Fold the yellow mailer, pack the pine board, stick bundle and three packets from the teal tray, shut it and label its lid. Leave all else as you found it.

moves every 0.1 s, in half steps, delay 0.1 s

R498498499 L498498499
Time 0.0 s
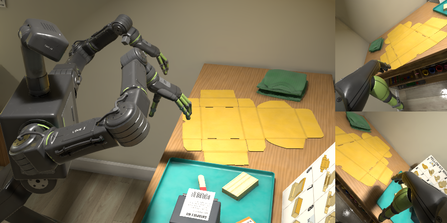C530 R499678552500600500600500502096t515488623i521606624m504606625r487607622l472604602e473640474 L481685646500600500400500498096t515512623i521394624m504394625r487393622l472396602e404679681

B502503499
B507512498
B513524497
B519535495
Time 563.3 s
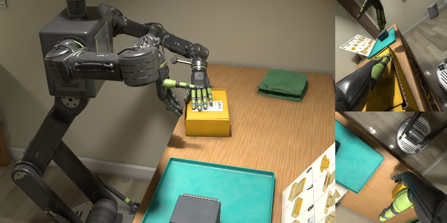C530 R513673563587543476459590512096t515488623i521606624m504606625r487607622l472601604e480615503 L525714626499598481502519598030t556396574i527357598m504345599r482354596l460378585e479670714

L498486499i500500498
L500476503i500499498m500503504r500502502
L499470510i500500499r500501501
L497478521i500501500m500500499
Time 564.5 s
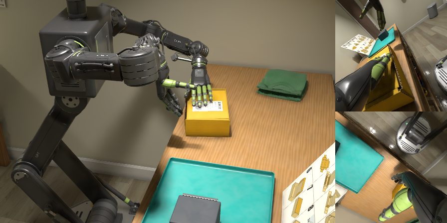C530 R513673563587543476459590512096t515488623i521606624m504606625r487607622l472601604e480615503 L526714633499598480502520598030t556396574i527357598m504345599r482354596l460378585e476668718

L497486497
L497476503i500499497m500503504
L496472510i500500499
L497480521i500501500m499500500
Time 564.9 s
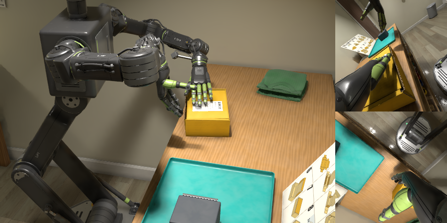C530 R513673563587543476459590512096t515488623i521606624m504606625r487607622l472601604e480615503 L526710634499598482502518598028t556396574i527359600m504348603r482355597l460378585e477666719

L498494533m500499499
L498508530i500497496
L498520514
L500524503
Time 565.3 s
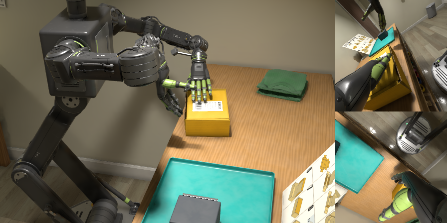C530 R513673563587543476459590512096t515488623i521606624m504606625r487607622l472601604e480615503 L526712640499598483502517598028t556396574i526360601m504347602r482355597l460378585e474665721

L498520499
L498514499i500497496
hold
hold
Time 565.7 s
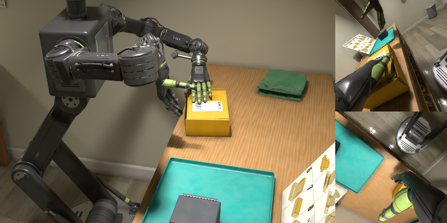C530 R513673563587543476459590512096t515488623i521606624m504606625r487607622l472601604e480615503 L526714640499598481502519598030t556396574i527357598m505344600r482354596l460378585e474666721

L497506497i500499497m499503503
Li500499497
Li500499497r500501502
Li500499496m499504504
L498504499r500502502
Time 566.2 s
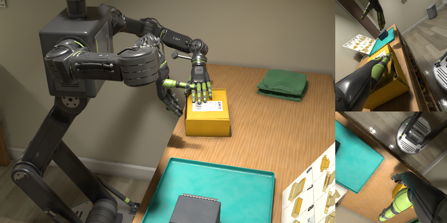C530 R513673563587543476459590512096t515488623i521606624m504606625r487607622l472601604e480615503 L526714639499598480502520598031t556396574i527356597m505345599r482354596l460378585e473666721

L504504498i500501498r500501501
L510504498
L514504499i500501503r499502502
L520504499i500500502
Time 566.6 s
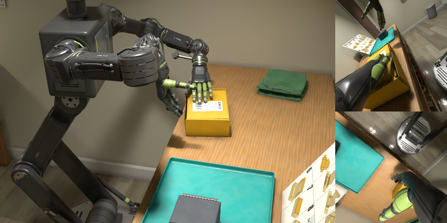C530 R513673563587543476459590512096t515488623i521606624m504606625r487607622l472601604e480615503 L527714639499598481503519598030t556396574i527357595m506345599r483354596l460378585e475667719

L523504498i500501503m497504505
L521504500i500501501m496505506r499503503
L518504500i500501502r498504504
L516504500m496505507
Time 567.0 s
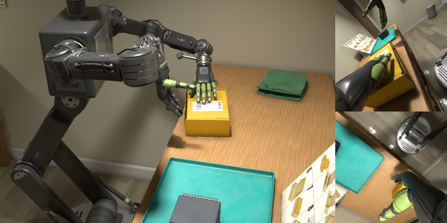C530 R513673563587543476459590512096t515488623i521606624m504606625r487607622l472601604e480615503 L532714639499598480503520598031t556396574i527356596m506345599r483354596l460378585e478668717

L511504499i499501502m496506507r498504504
L507506501i499501501m496507508r498504504
Li499500500m496506507r498503504
L502506501m496508508
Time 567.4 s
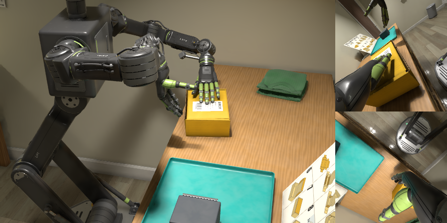C530 R513673563587543476459590512096t515488623i521606624m504606625r487607622l472601604e480615503 L534714639500598480503520598031t556396574i527356597m505345600r483355597l460378585e479668716

Li499501501r498503504
Lm495508508
L500498503i500501500m495508509
L500486503m495508509
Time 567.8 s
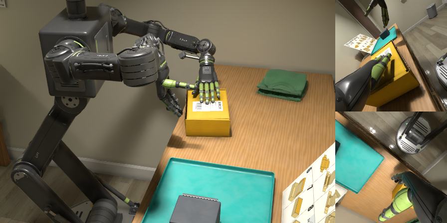C530 R513673563587543476459590512096t515488623i521606624m504606625r487607622l472601604e480615503 L534714638500598480503520598030t556396574i526357597m505346601r482356598l460378585e479668716

L500472503i500499499
L497464503504496501500m498506506r500500499
L496458507503492500500m501501500r501498497
L494452513503488500500m503495495r501497497
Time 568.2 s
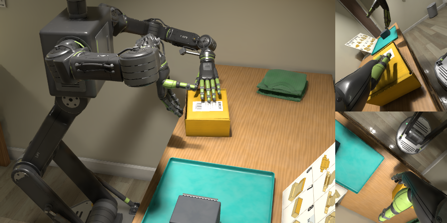C530 R513673563587543476459590512096t515488623i521606624m504606625r487607622l472601604e480615503 L534708640499598482501518598026t556396574i526356596m500354609r481358600l460378585e478664718

L489448522500486500500m504493493
L485448532500484500500r501499499
L485450542500484500500
L481450550500484500500
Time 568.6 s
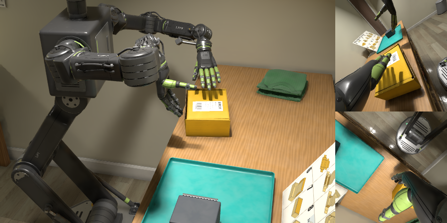C530 R513673563587543476459590512096t515488623i521606624m504606625r487607622l472601604e480615503 L532697646502599483490517598029t556396574i526356596m504347603r482355598l460378585e472657725

L476458559500484500500
L474468564500486500500
L475474563500488500500
L477480557500490500500
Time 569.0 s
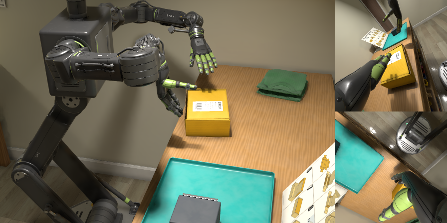C530 R513673563587543476459590512096t515488623i521606624m504606625r487607622l472601604e480615503 L528689659504598483478517596030t556396574i526356596m504347602r483355597l460378585e460645734

L478486550502490501500
L481490544502492501500
L487494531501494498500
L494498513
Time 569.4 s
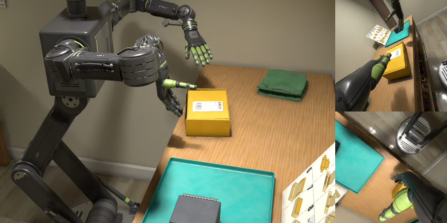C530 R513673563587543476459590512096t515488623i521606624m504606625r487607622l472601604e480615503 L524686670505599484472517594030t556396574i526356596m504347602r483355597l460378585e451635737

L496498502500500500500
hold
hold
hold
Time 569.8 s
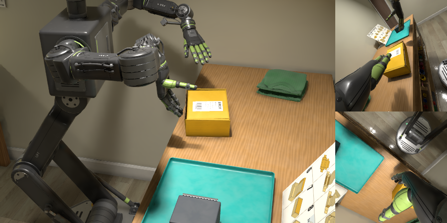C530 R513673563587543476459590512096t515488623i521606624m504606625r487607622l472601604e480615503 L523686671506599484471517594030t556396574i526356596m504347602r483355597l460378585e451635738

hold
hold
hold
hold
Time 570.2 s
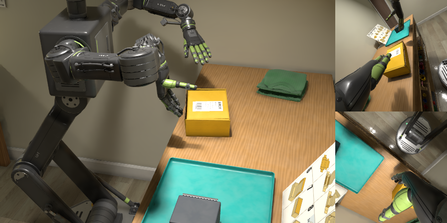C530 R513673563587543476459590512096t515488623i521606624m504606625r487607622l472601604e480615503 L523686671505599484471517594030t556396574i526356596m504347602r483355597l460378585e451635738

hold
hold
hold
hold
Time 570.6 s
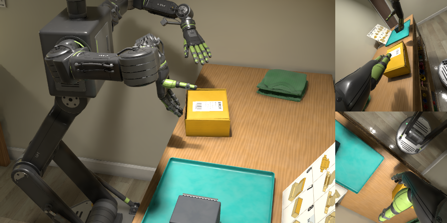C530 R513673563587543476459590512096t515488623i521606624m504606625r487607622l472601604e480615503 L523686671505599484471517594030t556396574i526356596m504347602r483355597l460378585e451635738

done
